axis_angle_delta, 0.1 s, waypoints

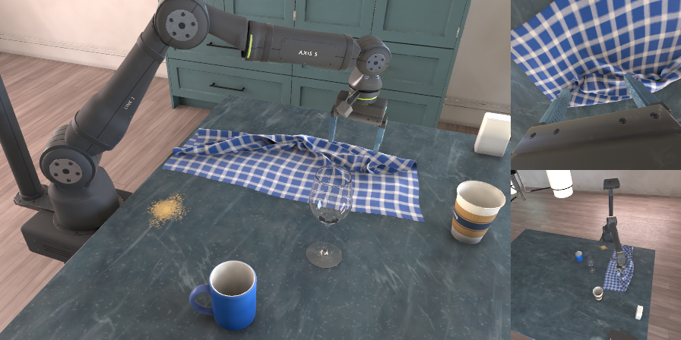R 620 298 97, -4 2 -100, -100 2 4, 100. Camera 722 -646 675, -29 76 -58, 94 35 -1

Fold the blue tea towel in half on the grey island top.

position: 4.1 0.8 0.2; rotation: -0.20 -0.28 -0.94 6.5
